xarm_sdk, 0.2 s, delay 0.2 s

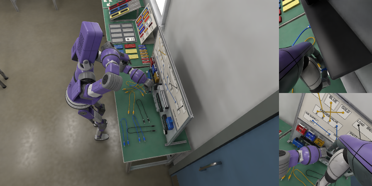R 291 6 504, 0 0 -100, 100 0 0, 72, tips 15 -12 123, 15 106 124, 6 44 74, -10 40 66. L 552 -9 55, 17 -35 -92, 3 -93 36, 0, tips 16 -36 106, 19 -56 108, 7 -45 63, -10 -43 56. Base. Camera 153 -886 1576, 17 50 -85, 98 -19 8
right.set_servo_cartesian([290.5, 6.2, 504.0, 179.9, -0.1, 89.9])
right.set_gripper_position(636)
right.move_thumb(15.1, -12.3, 123.0)
right.move_index(15.3, 105.5, 123.8)
right.move_middle(6.0, 43.6, 74.3)
right.move_ring(-10.1, 39.8, 66.5)
left.set_servo_cartesian([551.9, -9.1, 55.2, 158.6, -8.6, 5.0])
left.set_gripper_position(1)
left.move_thumb(16.3, -35.5, 106.0)
left.move_index(19.0, -55.8, 108.1)
left.move_middle(6.6, -45.4, 62.6)
left.move_ring(-10.0, -43.0, 55.9)
base.move(0.0, 0.0, 0.0)

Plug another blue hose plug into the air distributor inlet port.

right.set_servo_cartesian([291.1, 6.1, 503.9, 180.0, -0.1, 89.9])
right.set_gripper_position(634)
right.move_thumb(14.9, -11.9, 123.1)
right.move_index(15.6, 105.6, 124.2)
right.move_middle(6.0, 43.6, 74.1)
right.move_ring(-10.1, 39.8, 66.4)
left.set_servo_cartesian([553.1, -9.3, 55.1, 158.5, -8.6, 5.0])
left.set_gripper_position(0)
left.move_thumb(20.3, -44.5, 102.0)
left.move_index(20.6, -45.0, 101.2)
left.move_middle(6.6, -45.5, 62.5)
left.move_ring(-10.0, -43.0, 55.8)
base.move(-0.1, 0.0, 0.0)
